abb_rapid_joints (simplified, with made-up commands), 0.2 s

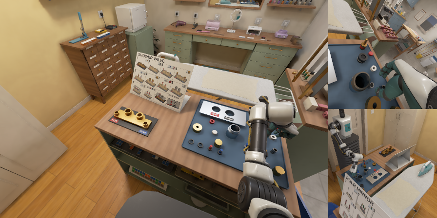R joints 39 3 70 -29 -88 55, 593 -344 96, 0 0 -100, 49 -87 0, 35, tips 15 22 125, 24 72 125, 7 72 125, -10 40 66, -22 39 60. Torso joints 405. Base. Head 20 45. Camera 73 24 649, 65 24 -72, 34 -94 -1
MoveAbsJ [38.9,3.0,69.8,-28.8,-87.6,54.9], v10, fine, tool0;
g_MoveTo 35.2;
Set_thumb [15.0,21.6,124.7];
Set_index [23.6,71.8,125.3];
Set_middle [6.5,71.9,125.2];
Set_ring [-10.1,40.1,66.1];
Set_little [-21.6,39.0,59.6];
Set_torso [405.0];
Set_base [0.0,0.0,0.0];
Set_head [20.1,45.2];

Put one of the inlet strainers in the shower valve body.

MoveAbsJ [38.0,2.4,67.5,-29.5,-84.9,56.7], v100, fine, tool0;
g_MoveTo 35.1;
Set_thumb [15.1,21.7,124.7];
Set_index [23.6,71.7,125.4];
Set_middle [6.5,71.2,124.8];
Set_ring [-10.2,39.9,66.3];
Set_little [-21.1,38.8,59.6];
